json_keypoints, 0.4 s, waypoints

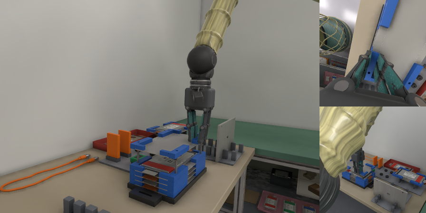R 656 -54 959, 0 0 -100, 96 -27 0, 18. Base. Camera 596 612 1130, 27 -96 -13, -96 -27 3
{"arm": {"points": [656.3, -54.3, 1079.0, 637.5, -49.1, 959.1, 674.3, -59.2, 958.9]}, "base": [0.0, 0.0, 0.000]}

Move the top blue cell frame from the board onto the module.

{"arm": {"points": [654.9, -54.4, 1076.4, 646.0, -51.8, 956.3, 665.3, -57.1, 956.5]}}
